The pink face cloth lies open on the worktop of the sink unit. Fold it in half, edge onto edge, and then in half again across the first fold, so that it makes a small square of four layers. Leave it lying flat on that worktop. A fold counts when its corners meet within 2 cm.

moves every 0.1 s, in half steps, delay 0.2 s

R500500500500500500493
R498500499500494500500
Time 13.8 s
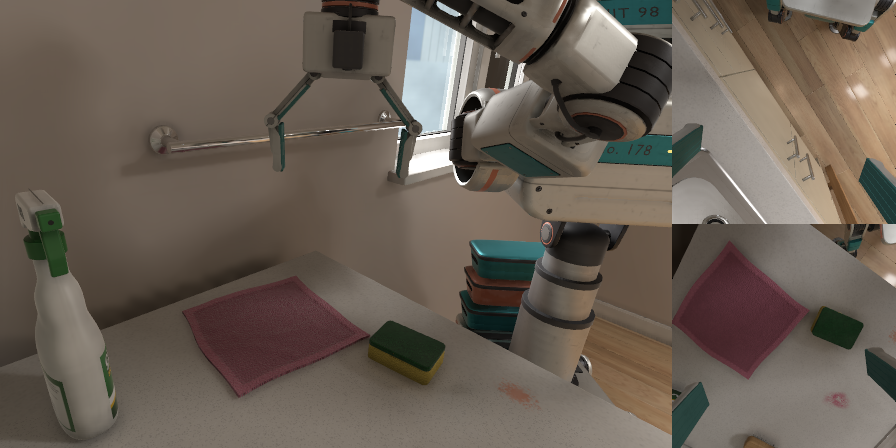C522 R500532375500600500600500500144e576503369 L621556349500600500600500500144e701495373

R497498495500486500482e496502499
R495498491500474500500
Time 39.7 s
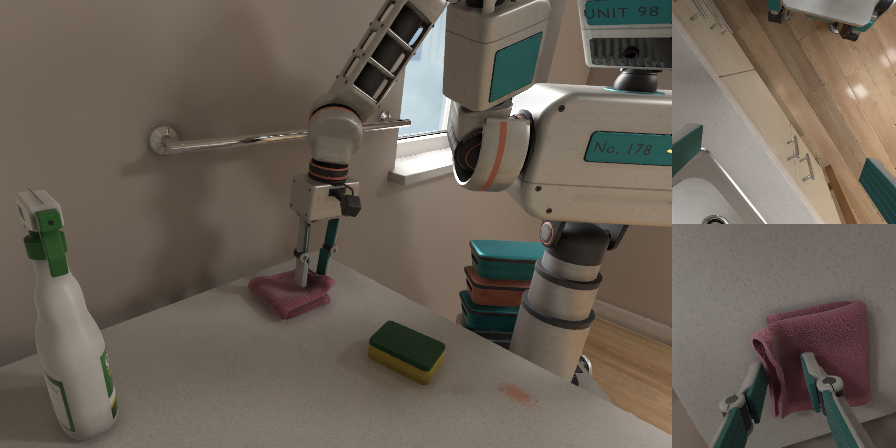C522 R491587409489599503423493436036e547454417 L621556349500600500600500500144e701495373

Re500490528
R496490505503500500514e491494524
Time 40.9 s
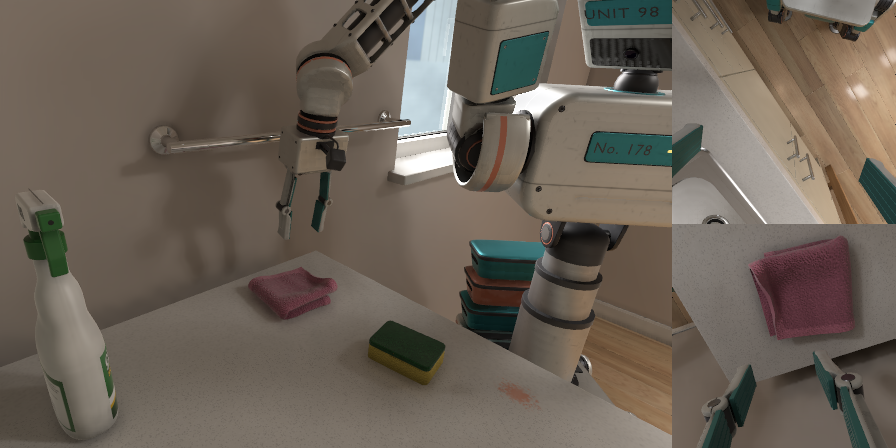C522 R484569420488598515421499439060e553449425 L621556349500600500600500500144e701495373

R489462447500500500540e504500498
R484442422500500500540e505500497
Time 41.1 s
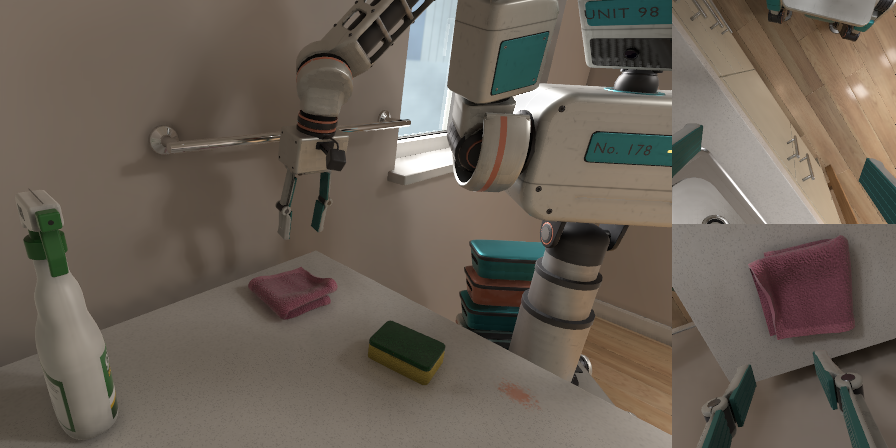C522 R484570420488598515421499439060e553449425 L621556349500600500600500500144e701495373

R483436414500500500540
R482440418500500500540
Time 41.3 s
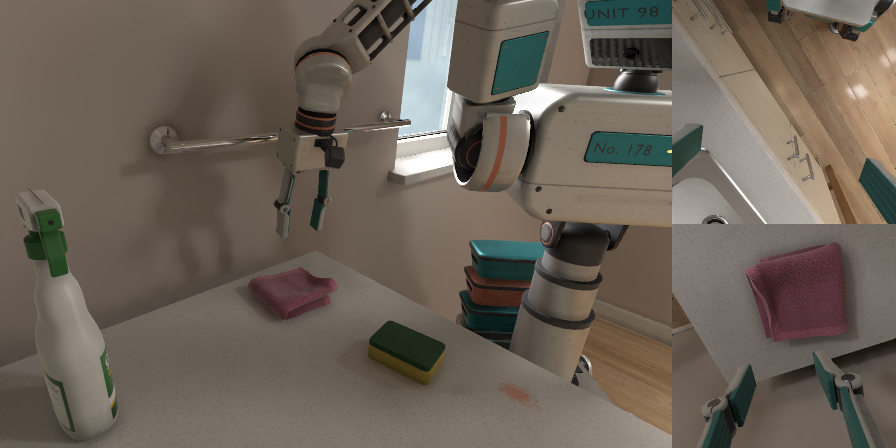C522 R483567416488598515421499439060e554449425 L621556349500600500600500500144e701495373

R486448429500500500540
R491466454500500500540
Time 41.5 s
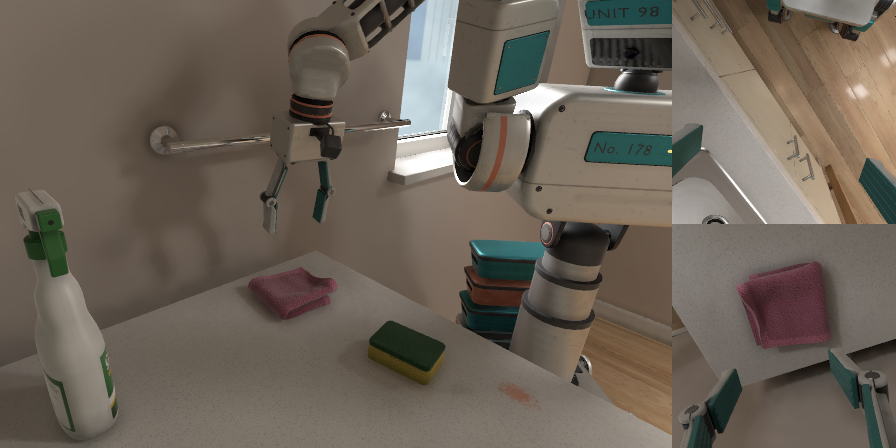C522 R482561409488598515421499439099e554449424 L621556349500600500600500500144e701495373

R495484478500500500526
hold
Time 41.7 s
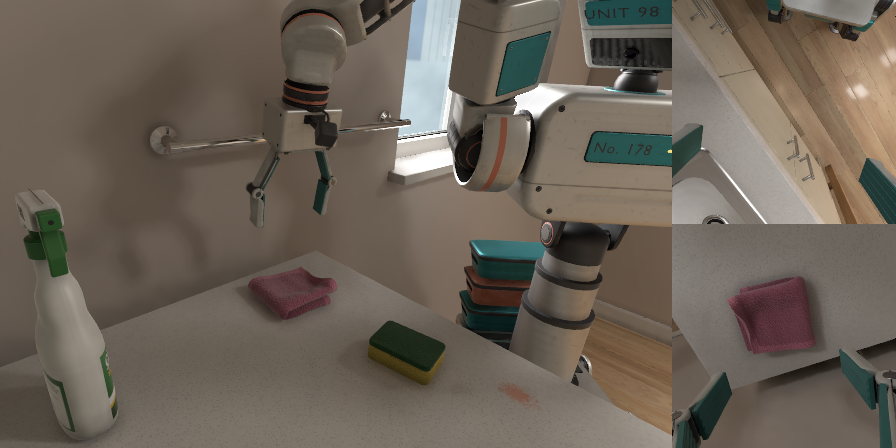C522 R480556402488598515421500439118e555450422 L621556349500600500600500500144e701495373

hold
hold
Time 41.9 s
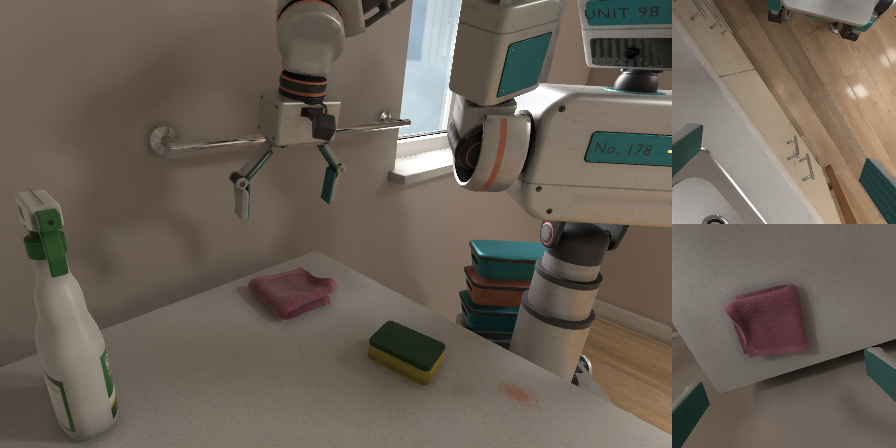C522 R480554399488598516421500439144e555450420 L621556349500600500600500500144e701495373

R500500500
hold
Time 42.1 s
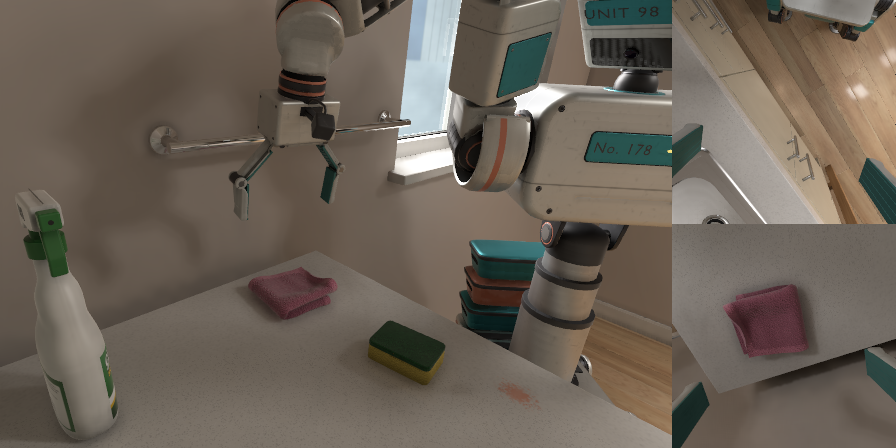C522 R480554399488598515421500439144e555450420 L621556349500600500600500500144e701495373

hold
hold
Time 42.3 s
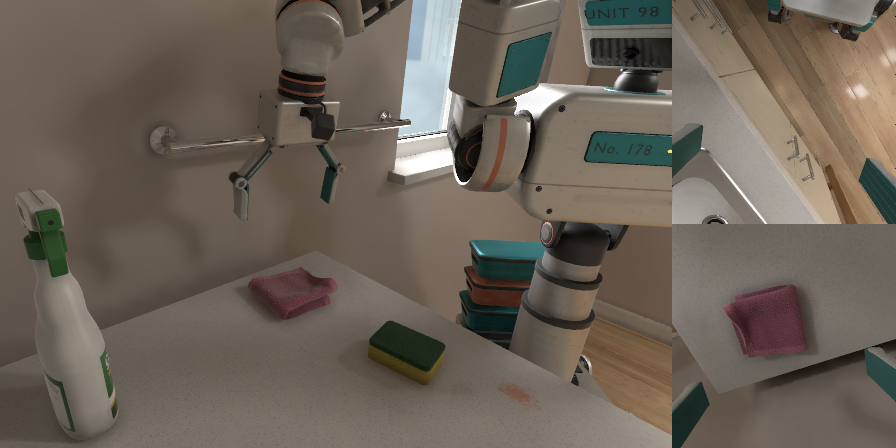C522 R480554399488598515421500439144e555450421 L621556349500600500600500500144e701495373

hold
hold
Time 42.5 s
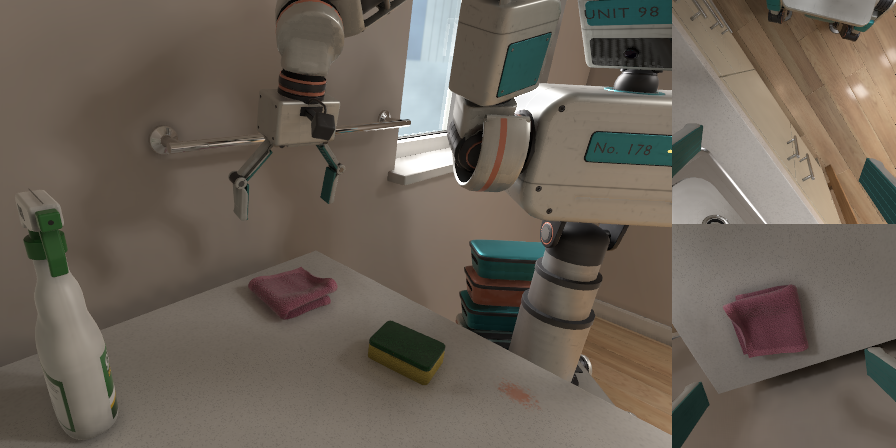C522 R480554399488598515421500439144e555450421 L621556349500600500600500500144e701495373

hold
hold
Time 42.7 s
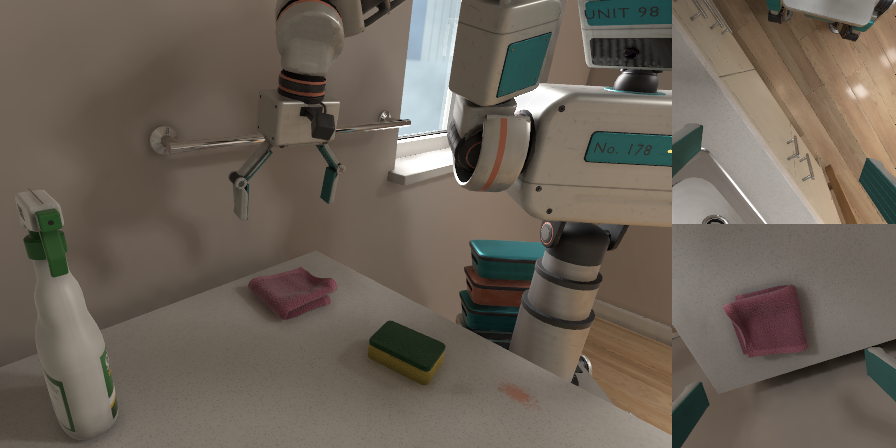C522 R480554399488598515421500439144e555450421 L621556349500600500600500500144e701495373

done
